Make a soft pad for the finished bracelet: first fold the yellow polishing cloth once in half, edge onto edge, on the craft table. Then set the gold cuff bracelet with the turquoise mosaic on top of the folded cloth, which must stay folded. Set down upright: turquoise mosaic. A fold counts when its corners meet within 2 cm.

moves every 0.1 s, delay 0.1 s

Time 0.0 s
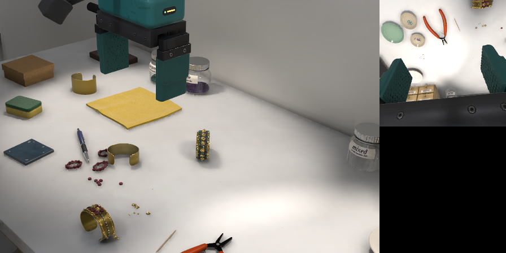C528 R485570404500600500431500573094e415490420

hold
R500500501
R499501503
R498502506
R497503509
R497505514
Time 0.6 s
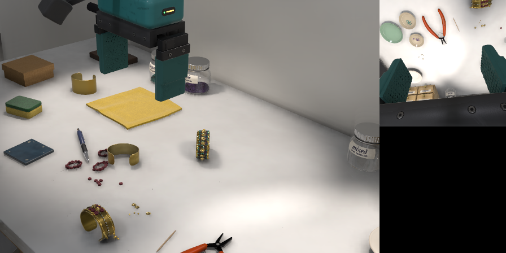C528 R485570405500600500431500573094e415489421

R496507518
R495509522
R493510526
R492511530
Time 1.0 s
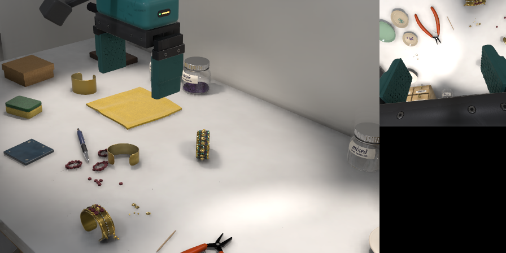C528 R483573411500600500431500573094e414489423

R492512532
R492513534
R491515538
R490516542
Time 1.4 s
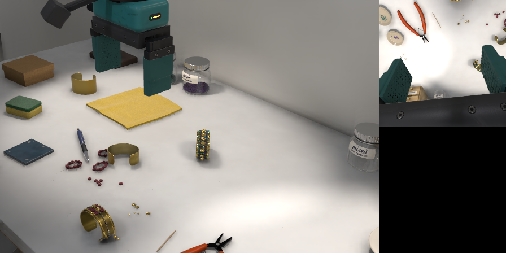C528 R480578426500600500431500573094e413489426

R490516543
R489517546
R489518547
R488519549
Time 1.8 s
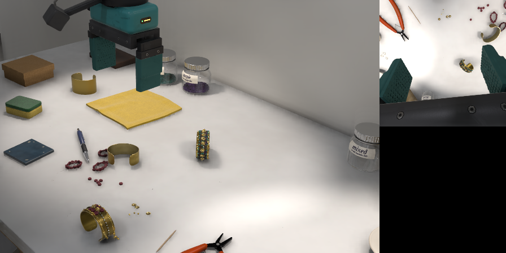C528 R475586445501600500431501573094e415489431

R489518549
R489519552
R489519552
R488519551
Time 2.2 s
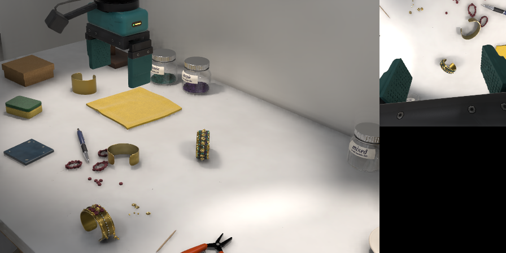C528 R471593463500600500431501573094e420492440

R487519550
R487519550
R488518549
R489517547
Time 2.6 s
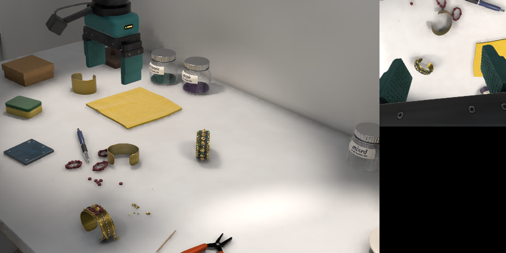C528 R466601485500600500431501573094e424497453

R489518547
R490517544
R491516542
R491515539
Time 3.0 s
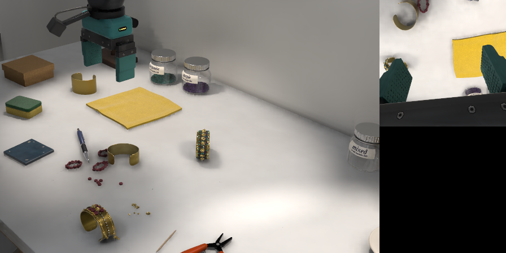C528 R461609506500600500431501573094e426504466

R492513535
R493512532
R494511529
R494510526
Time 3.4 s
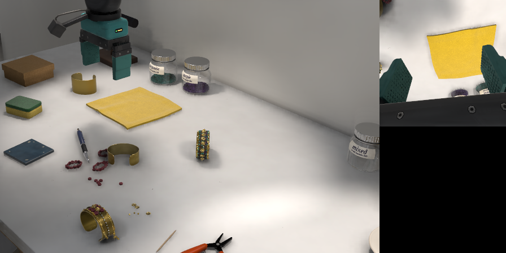C528 R457616524500600500431500573094e427512477

R494509523
R496507519
R497506515
R497504510
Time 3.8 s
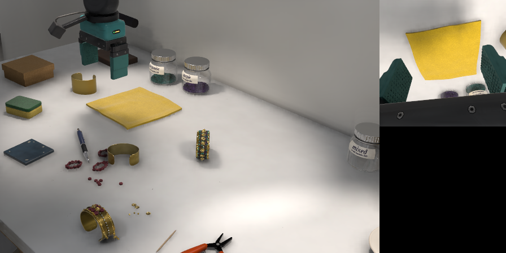C528 R454620534500600500431500573094e426518484

R498503507
hold
R500500502
hold
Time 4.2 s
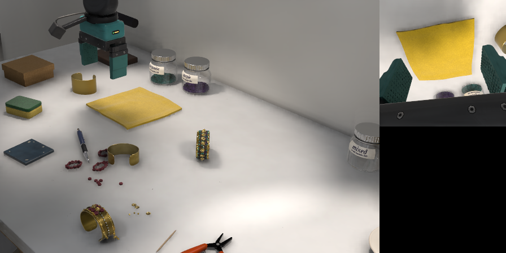C528 R453621537500600500431500573094e426520486

R500500500
R500500499500500500497
R500501501
R501501503500500500492
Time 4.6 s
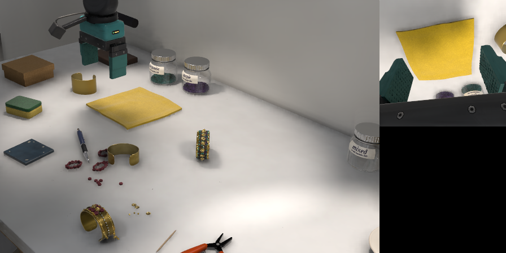C528 R453621537500600500431500573091e426520486

R502503506
R503505509500500500488
R504508513500501500500
R505510515500501500487
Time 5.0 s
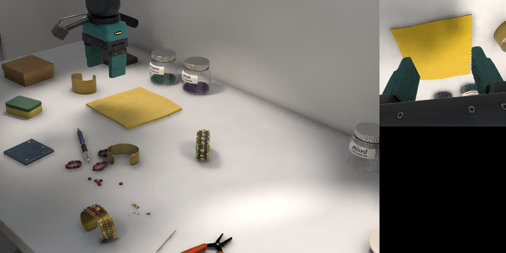C528 R454623540500600500431500573071e427522488

R505513517
R505514518500501500487
R505517518
R505519517501501500491
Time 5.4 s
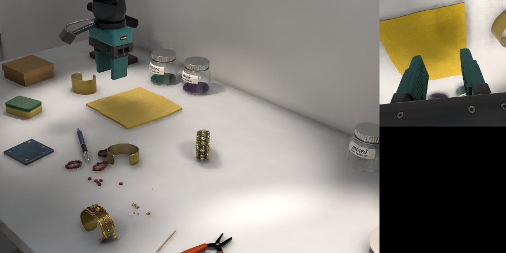C528 R456627547500600500432500574045e428530493

R505521515
R505521513500501500496
R504522511
R503520507
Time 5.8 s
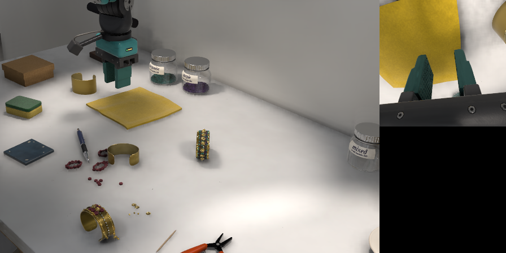C528 R459637554500600500433500575032e430541498

R502519504
R501516502
R500512502
R500507501
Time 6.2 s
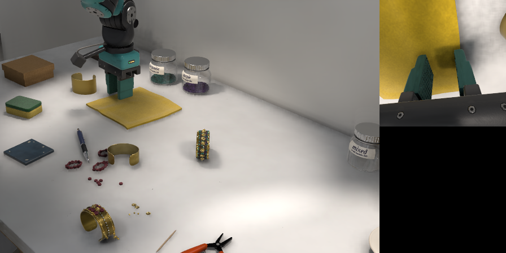C528 R459644556500600500434500575032e432548500

R500503500
hold
R500500500
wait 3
R500501500
R500502500
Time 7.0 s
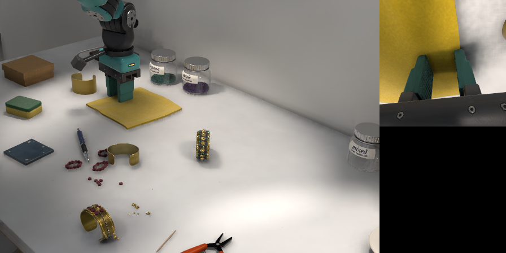C528 R459646556500600500434500575032e432550501

R500503500
R500503500
R500503500
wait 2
R500503500500500500496
hold
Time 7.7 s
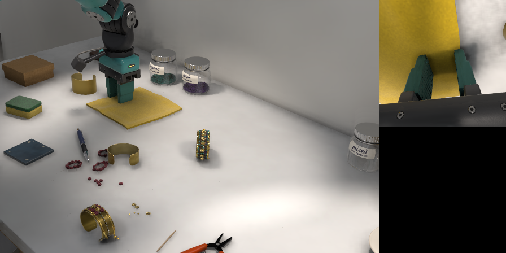C528 R460647556500600500434500575032e432550501

hold
hold
R500503499500500500496
hold
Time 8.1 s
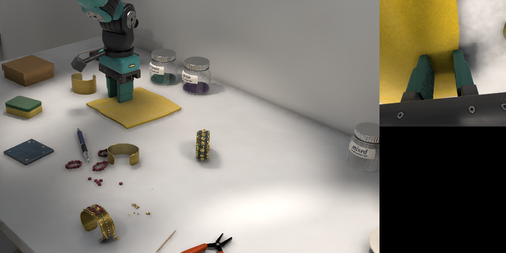C528 R460647556500600500434500575028e432550501

hold
R499503500500500500496
hold
R499503500500500500496
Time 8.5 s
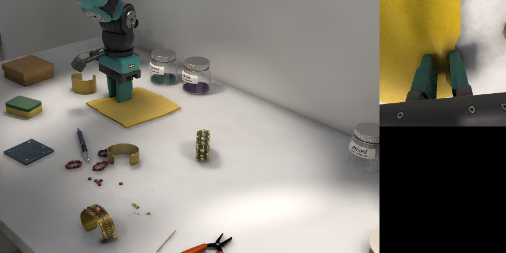C528 R460647556501600500434500575020e432550501

hold
R500503499500500500496
hold
R500503499500500500497
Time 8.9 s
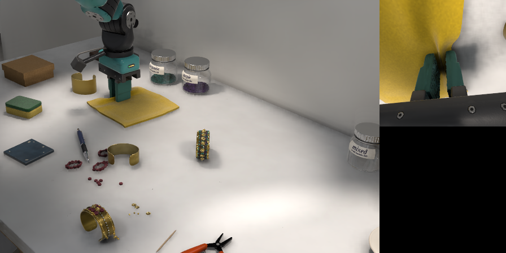C528 R460647556501600500434500575013e432550501

hold
R499503500
R499503500500500501497
hold
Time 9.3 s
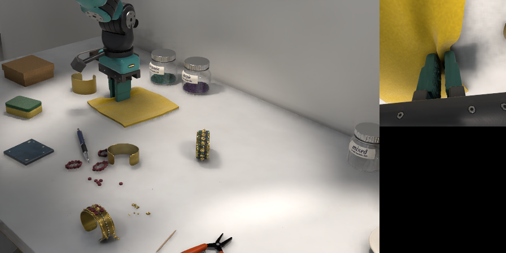C528 R460647556501600500434500575010e431550501

R500503499500500500504
hold
R500503499499500500497
R500503499499500500497
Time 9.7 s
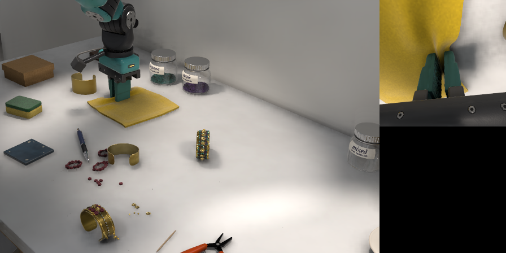C528 R459647556501600501434500575009e432550501

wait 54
R500502500
R500501500
R500498499501500501500
R500495499
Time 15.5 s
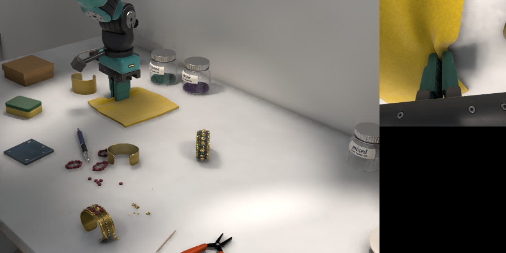C528 R460647556501600500434501575005e432550501

R501491499501500501500
R501489498502500502500
R503487497503500503500
R503487497504500503500
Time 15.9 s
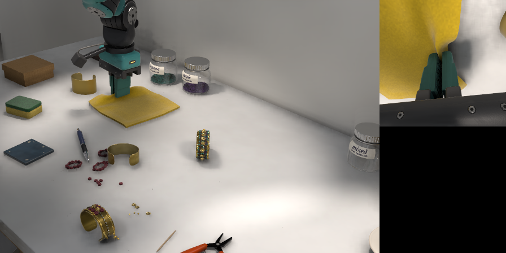C528 R460643555499600502434497575005e432547499

R504487496505500504500
R505488494505500505500
R506489493506500506500
R506490493506500506500
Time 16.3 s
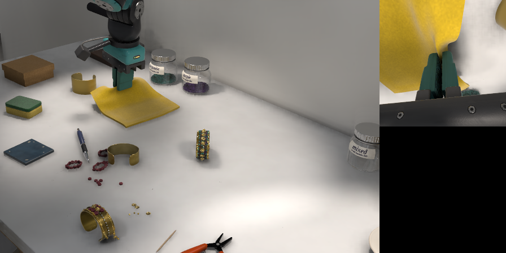C528 R461639554494600508434490574005e436542495

R507492492506500506500
R506494493506500506500
R506495493506500505500
R505496494505500504500
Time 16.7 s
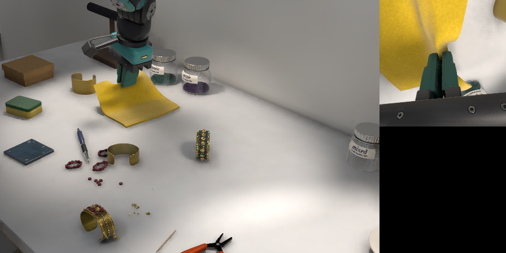C528 R464635551486598517435478573004e441538490

R504497496503500503500
R502499498502500503500
hold
R501500500
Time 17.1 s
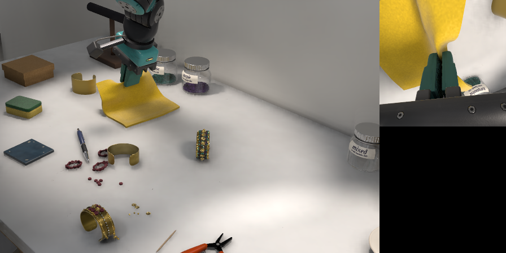C528 R466633548480595523437470571004e444538487

hold
hold
hold
R500500499501500501500
R501500498503500502500
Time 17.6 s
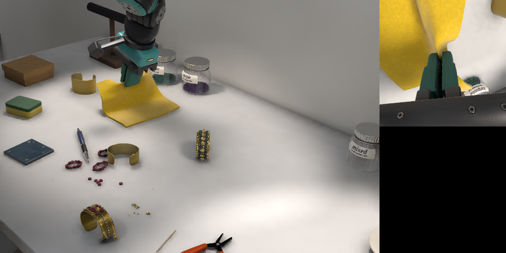C528 R466633548479595523437469571004e445538487

R503500496505500504500
R505501495507500506500
R506502493508500508500
R507503493509500509500
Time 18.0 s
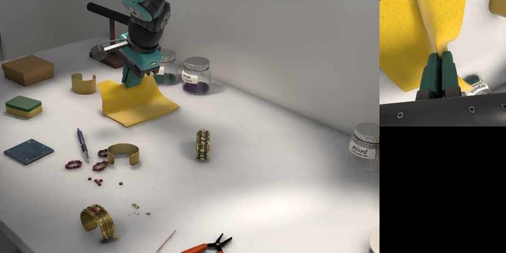C528 R468633547474592529439461569004e448539484

R507504493510500509500
R507505492511500509500
R506505493511500509500
R506506493509500509500
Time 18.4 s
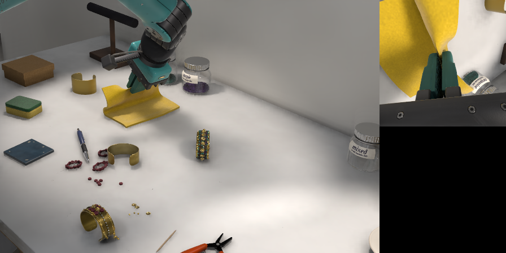C528 R470635544464585540444447563004e456544479

R505506495508500507500
R504506496506500506500
R503505497504500504500
R502504498503500503500
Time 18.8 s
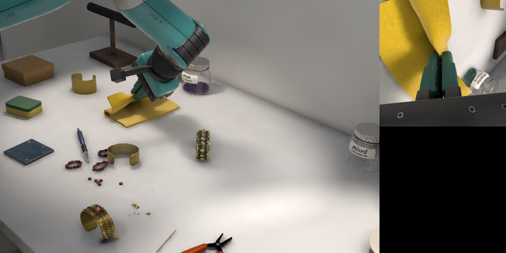C528 R473637541455573551451432555004e463552475

hold
hold
hold
hold
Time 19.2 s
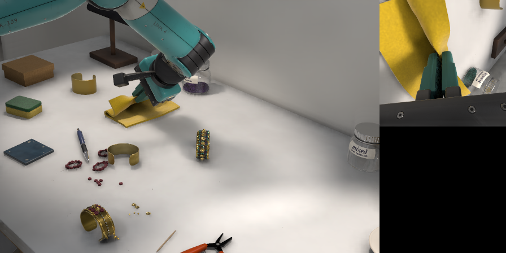C528 R473639541453571553453429553004e464555474

hold
R500501499
R501502499501500501500
R502503498502500502500
R502504497502500502500
R502505497502500502500
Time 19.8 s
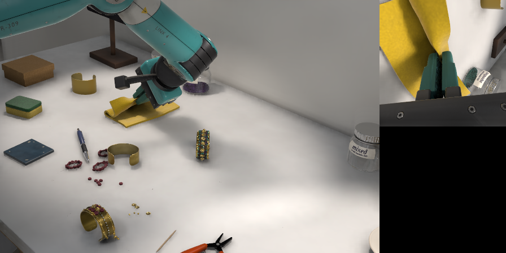C528 R474640540452569554454428552004e465557473

R502506497503500502500
R502506498503500502500
R502506498502500502500
R501505498501500502500
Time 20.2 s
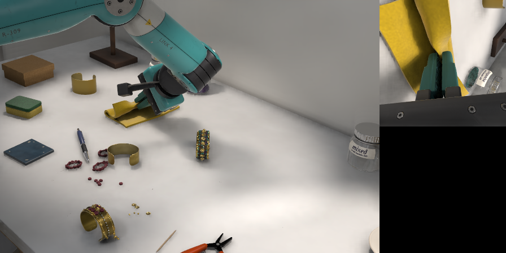C528 R475642539450566556456425549004e467561472

R501502499
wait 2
R500500500
hold
R500500500500500500510
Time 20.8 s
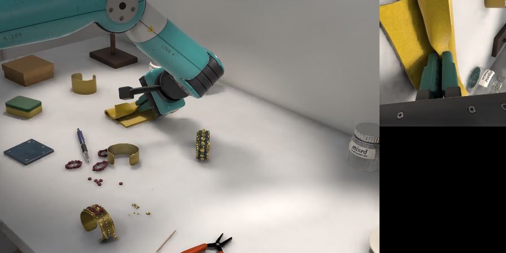C528 R475643539449565556457424549004e468564471

hold
hold
hold
hold
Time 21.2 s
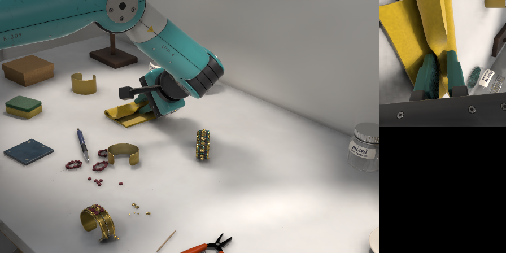C528 R475643539449565556457424549014e468564471

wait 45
R500500500500500500504
R501499499
R502498498500500500505
R503496497
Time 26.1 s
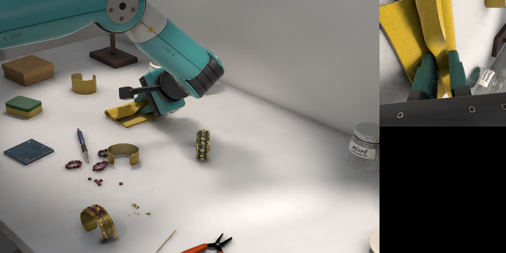C528 R475643539449565556457424549018e468564471

R503495496500500500503
R504494495
R506493494500500500503
R507491492
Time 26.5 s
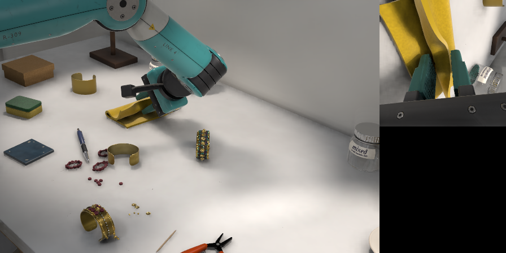C528 R476641537449565557457424549024e468562470

R507488491500500500503
R507487492
R507487492500500500503
R507486492
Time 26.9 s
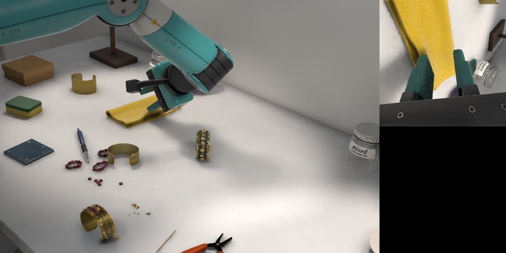C528 R480636534449565557457424549030e469559467

R506485493500500500503
R505488496
R503492497
R501496498
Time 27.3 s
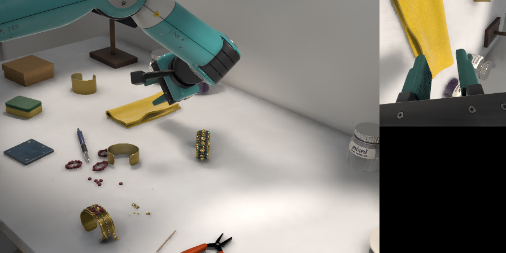C528 R482631531449565557457424549036e470555464

hold
hold
R501499499500499500500
R502499498500499499504
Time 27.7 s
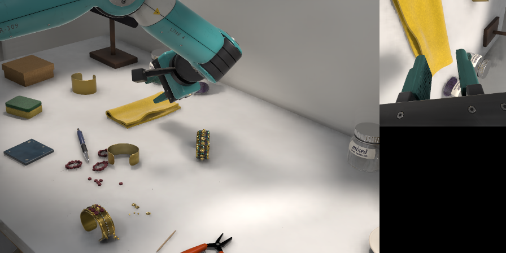C528 R483629530449565557457424549036e470555464

R503498497499498497500
R503496495498497496500
R505495493498495495500
R507495491497494494500
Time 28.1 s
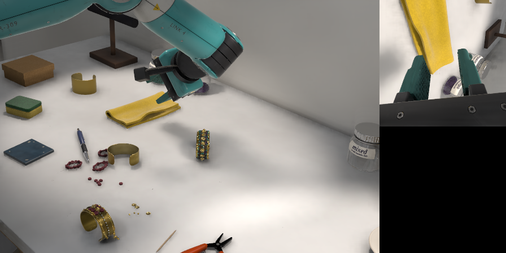C528 R484629529450567554453426548040e470553464

R507495489496494493500
R508493487496493492505
R510493485496491491500
R511494484495491490500
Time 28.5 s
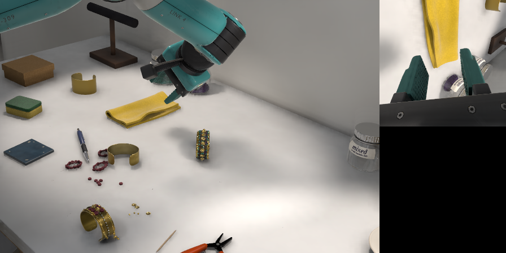C528 R488626523453576545440435546045e469549463

R512495483495491489500
R513495482494490488500
R514496481494489488500
R514497480494489488504
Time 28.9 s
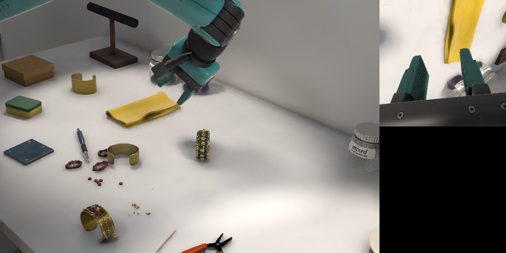C528 R493624516460586532424450541045e467542461

R514498479494489488500
R514498480494489488500
R514500480494490488500
R514502480494490488504
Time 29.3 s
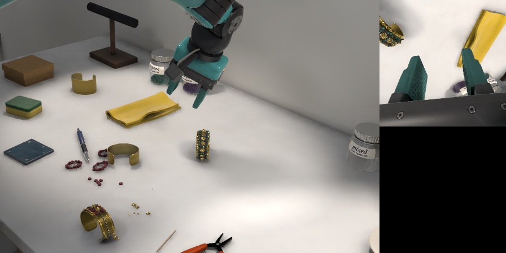C528 R499623507472594519411467530049e463534461

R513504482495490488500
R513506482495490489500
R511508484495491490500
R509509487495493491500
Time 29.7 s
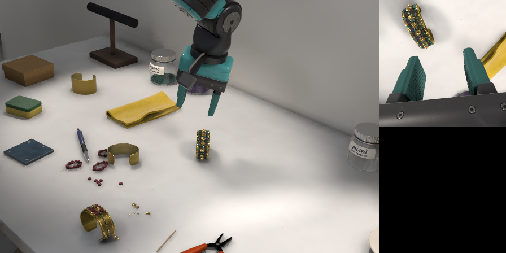C528 R505625499485598509403484519053e460530461

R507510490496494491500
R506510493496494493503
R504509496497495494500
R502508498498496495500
